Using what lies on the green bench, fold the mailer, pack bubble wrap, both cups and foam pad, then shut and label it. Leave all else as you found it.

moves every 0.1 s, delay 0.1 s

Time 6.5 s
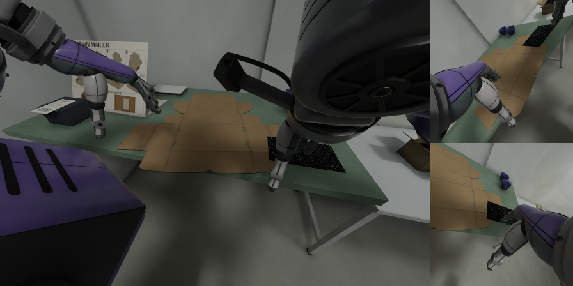C540 R532550294500600500561500579096t515488623i521606624m504606625r487607622e587512246 L457539314500600500439500420096t515512623i521394624m504394625r487393622e388541287 E537540

hold
R500498500 L500499500
R500494500e499494499 L500495500e502497503
R500489500e499488498 L500489499e502492504
R500485500e499483496 L500484499e501487503
R500481499e498480496 L500480500e501483503
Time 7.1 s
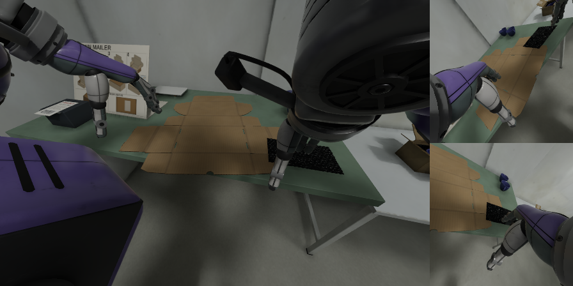C540 R533549295500600500561500579096t515488623i521606624m504606625r487607622e587512246 L458539315500600500439500420096t515512623i521394624m504394625r487393622e389543289 E537540

R500476500e498476495 L500476500e502480504
R500471500e497473495 L500472500e503476506
R500471500e497473495 L500472500501500500500e502475505
R500476500501500500500e498477496 L500476500e501479502
R500478500e498478496 L500478500e501479502
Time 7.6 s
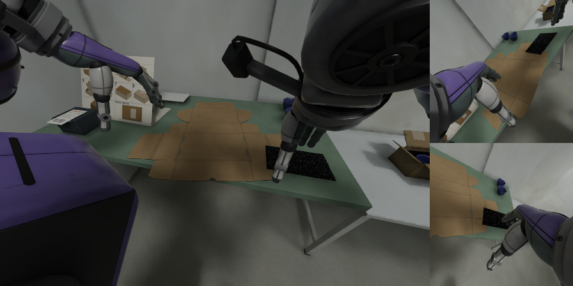C540 R535547297500600501561500579096t515488623i521606624m504606625r487607622e588510246 L459537317500600501439501420096t515512623i521394624m504394625r487393622e392542294 E537540

R500480500e498479497 L500479500e500480501
R500478500e498478497 L500478500e500479500
R500478500e498477497 L500478500e500479500
R500475500e498475496 L500475500e500477501
R500475500500500499500e498475496 L500475500e500477501
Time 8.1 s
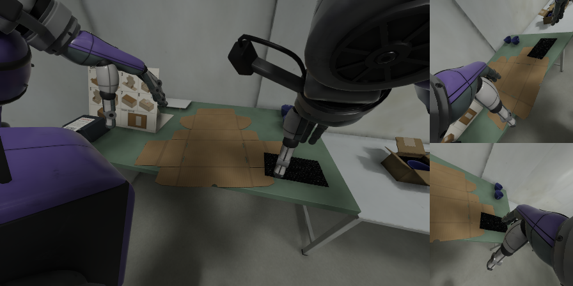C540 R536547299500600501561499579096t515488623i521606624m504606625r487607622e588511246 L461537319500600501439501420096t515512623i521394624m504394625r487393622e394543296 E537540

R500476500e498475496 L500476500e500477500
R500477500e498475495 L500478500e499478499
R500478500e499476495 L500478500e499479499
R500477500e498476494 L500477500e499478499
R500478500e498476494 L500477500e499478499
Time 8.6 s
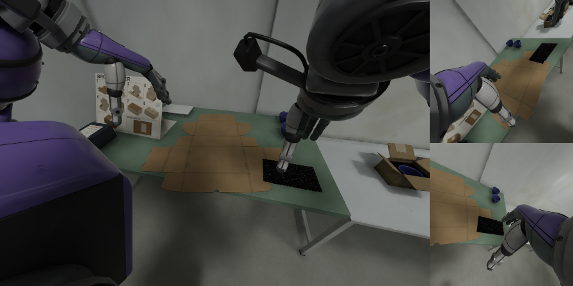C540 R538546301501600501561499579096t515488623i521606624m504606625r487607622e589508246 L463536321500600501439501420096t515512623i521394624m504394625r487393622e396542299 E537540

R500478499e498476494 L500478499500500499500e499478498
R500478500e498476494 L500479500e499479498
R500480500e497477494 L500480500500500500500e499479498
R500481500e497477493 L500480500e498478497
R500483500e497477492 L500482500e497479495
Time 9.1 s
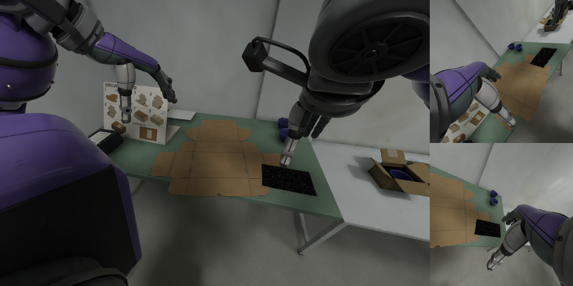C540 R541548305501600501561499579096t515488623i521606624m504606625r487607622e590509247 L466538325501600501439501420096t515512623i521394624m504394625r487393622e398543302 E537540

R500488500e497480492 L500487500e497483495
R500495501499500501500e499489495 L501494501e499491498
R501500501e500499498 L501500501499500501500e501498501
hold
hold
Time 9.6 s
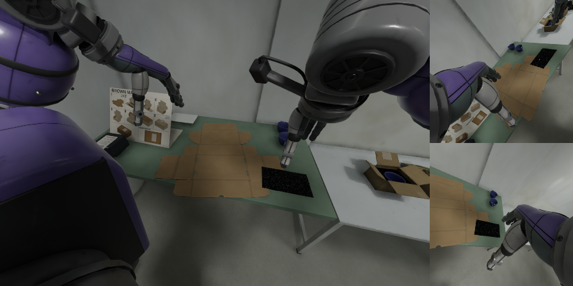C540 R543552308500600500561500579096t515488623i521606624m504606625r487607622e592511247 L468542328500600500439500420096t515512623i521394624m504394625r487393622e400546304 E537540

hold
hold
hold
B503500507
B508500518
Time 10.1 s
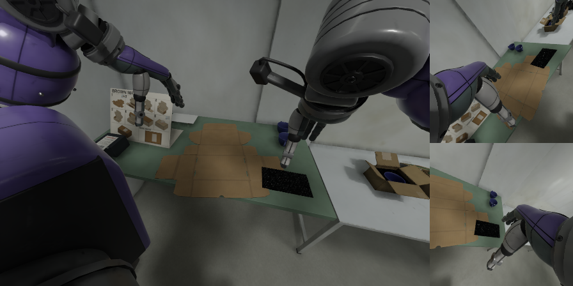C540 R543552308500600500561500579096t515488623i521606624m504606625r487607622e592511248 L468542328500600500439500420096t515512623i521394624m504394625r487393622e400545304 E537540

B514499532
B519499544
B524500555
B528500565
B530500570
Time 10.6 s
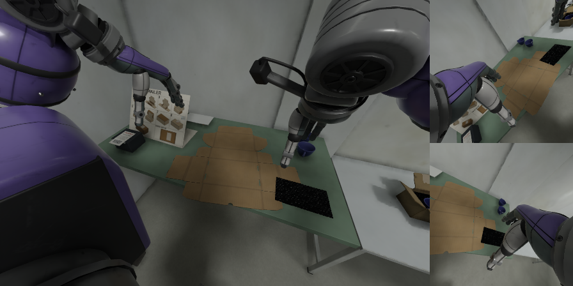C540 R543552308500600500561500579096t515488623i521606624m504606625r487607622e592511248 L468542328500600500439500420096t515512623i521394624m504394625r487393622e400546304 E537540

B532500575
B533500578
B533500578
B532500575
B530500570
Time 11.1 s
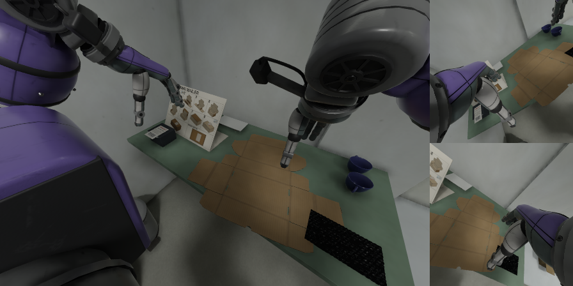C540 R543552308500600500561500579096t515488623i521606624m504606625r487607622e592511247 L468542328500600500439500420096t515512623i521394624m504394625r487393622e400546304 E537540

B527500562
B522500551
B518500541
B512499529
B506499515
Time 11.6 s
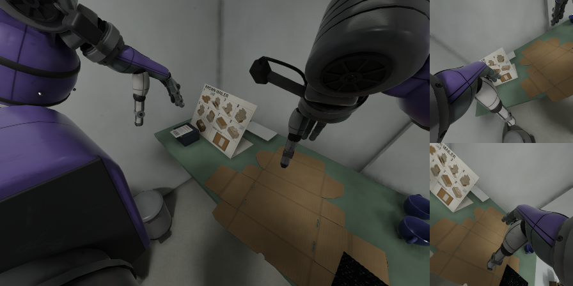C540 R543552308500600500561500579096t515488623i521606624m504606625r487607622e592511247 L468542328500600500439500420096t515512623i521394624m504394625r487393622e400545303 E537540

hold
hold
hold
L500500501
hold
